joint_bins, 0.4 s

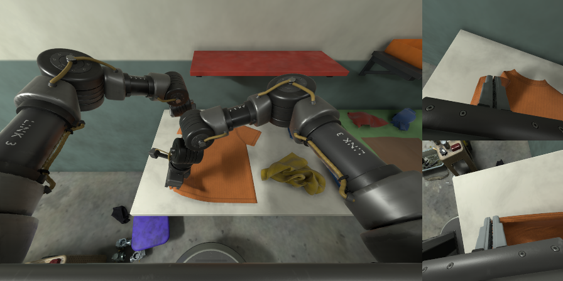R joints 90 -6 -103 102 -52 -10 -75, 384 157 868, 0 43 -90, 100 1 0, 4. L joints 99 10 -118 80 -57 -29 -13, 726 130 915, 67 9 -73, 13 -99 -1, 3. Torso joints 700. Base. Head 0 49. Camera 128 1 1393, 66 0 -75, 0 -100 0

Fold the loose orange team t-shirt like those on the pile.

99 159 128 144 175 102 84 5 128 130 127 130 131 128 125 4 128 128 128 128 128 128
